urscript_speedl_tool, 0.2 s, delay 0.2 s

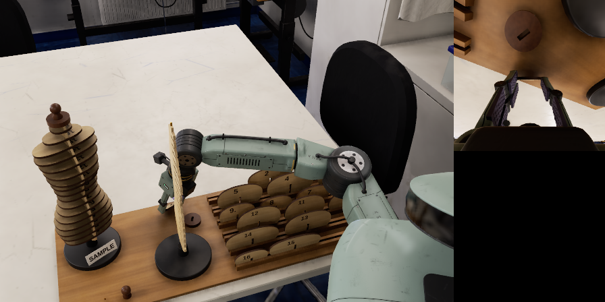R -156 911 922, -27 93 23, -65 0 -76, 43. Base. Camera 950, 0 62 78, 100 0 0

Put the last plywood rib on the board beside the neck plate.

speedl(in_tool([0.006, 0.003, 0.007, -0.01, 0.20, 0.00]), a=5)
rq_move(175)
set_base([0.000, 0.000, 0.00])
